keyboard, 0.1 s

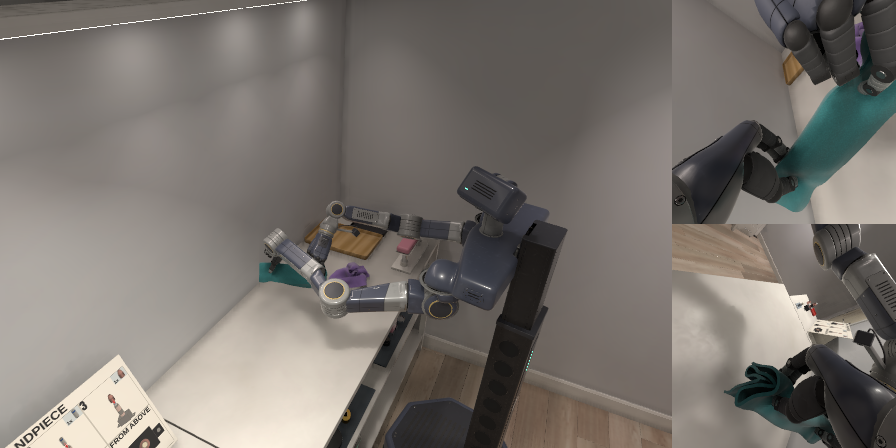R -55 1008 1365, -34 94 1, -14 -4 -99, 10, tips 15 31 125, 24 56 126, 6 54 127, -10 43 56, -22 42 51. L -212 1008 1386, -33 94 10, -18 4 -98, 12, tips 14 -24 125, 23 -52 125, 7 -50 127, -10 -43 56, -22 -42 50. Base. Camera 1179, 1 51 86, 100 -2 0

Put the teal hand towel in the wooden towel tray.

R> d1 w1 x9 L> d1 w1 x11 B 2 -16 -1.0
